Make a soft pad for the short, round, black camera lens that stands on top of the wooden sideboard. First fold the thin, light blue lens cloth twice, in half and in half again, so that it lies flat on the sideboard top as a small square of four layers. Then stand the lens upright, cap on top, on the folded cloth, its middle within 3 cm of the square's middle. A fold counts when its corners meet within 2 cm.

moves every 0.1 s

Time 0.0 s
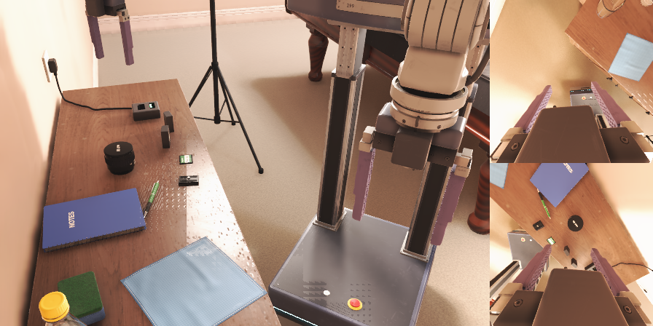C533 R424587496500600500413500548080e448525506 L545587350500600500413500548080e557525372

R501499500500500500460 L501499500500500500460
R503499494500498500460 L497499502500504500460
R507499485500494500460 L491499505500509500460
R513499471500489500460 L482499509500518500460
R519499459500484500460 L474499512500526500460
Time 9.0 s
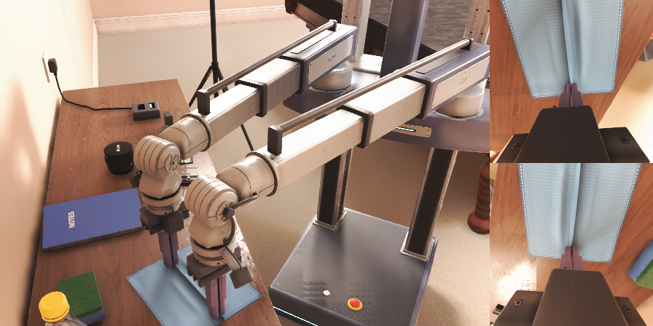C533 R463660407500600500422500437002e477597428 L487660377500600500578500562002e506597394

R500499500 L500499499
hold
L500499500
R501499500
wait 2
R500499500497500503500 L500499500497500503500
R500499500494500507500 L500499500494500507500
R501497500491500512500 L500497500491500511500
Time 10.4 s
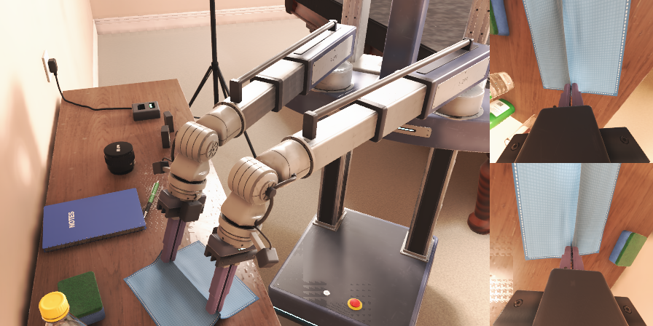C533 R461655405471593477428463442002e491597440 L485655375471593477572537558002e521597406

R489479491487500516500 L489480491487500516500
R487477490487500517500 L487477490487500517500
R484474487487500517500 L484474488487500516500
R482472485487500517500 L482472485487500516500
R480469484487500516500 L480469484487500516500
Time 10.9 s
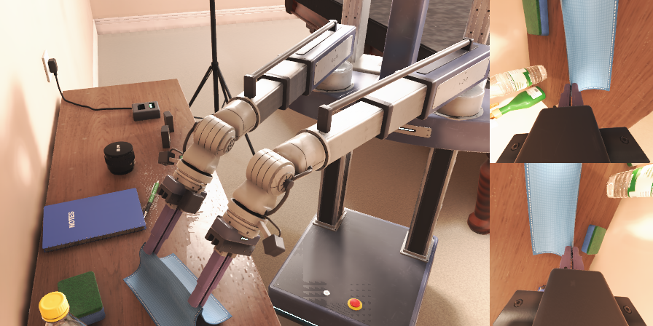C533 R454645399449576459441434453002e498597446 L478645369449576459559566547002e528597412

R480468484487500516500 L480468484487500516500
R484470487489500514500 L484470488489500514500
R489476491492500511500 L489476492492500511500
R499491499497500504500 L499491499497500504500
R509506507502500497500 L509506507503500497500
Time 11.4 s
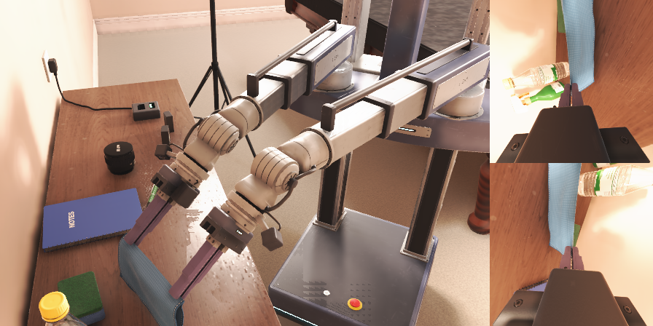C533 R449636395438561451452421461002e500597447 L473636365438561451548579538002e530597413

R520520516508500490500 L520520516508500490500
R528528522511500486500 L527528522511500486500
R529531523513500483500 L529531523513500484500
R527530522514500482500 L527530521514500483500
R524528519514500482500 L524528518514500483500
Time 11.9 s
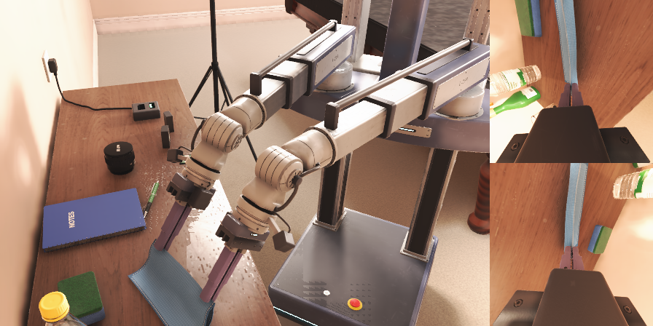C533 R460648405455581464436442449002e501597449 L485648374455582464563558551002e531597414

R522525517514500482500 L521525517514500482500
R519522514514500482500 L518522515514500482500
R515518512514500483500 L515518512513500483500
R511513509512500486500 L511512509511500486500
R507508506509500489500 L508508506508500489500
